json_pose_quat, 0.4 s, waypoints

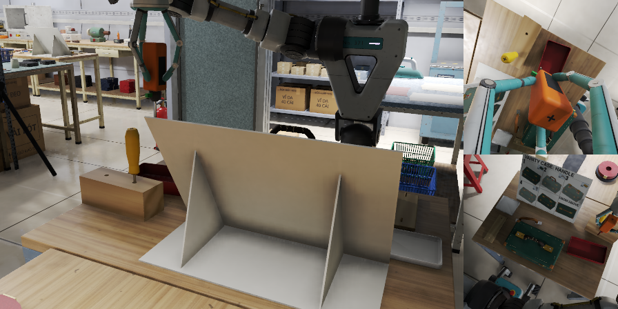R 583 -372 1074, 0 0 -100, -100 2 0, 35, tips 0 -16 197, 24 15 199, -24 14 199. Camera 1371 243 1222, -84 -43 -32, -46 89 1
{"arm": {"position": [0.583, -0.372, 1.074], "rotation": [0.001, -0.700, 0.714, -0.002], "gripper": 0.035, "thumb": [0.000, -0.016, 0.197], "index": [0.024, 0.015, 0.199], "middle": [-0.024, 0.014, 0.199]}}

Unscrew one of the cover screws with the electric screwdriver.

{"arm": {"position": [0.460, -0.245, 1.074], "rotation": [0.000, -0.700, 0.714, 0.002], "gripper": 0.020, "thumb": [0.000, 0.005, 0.190], "index": [-0.017, -0.003, 0.182], "middle": [0.018, -0.002, 0.181]}}
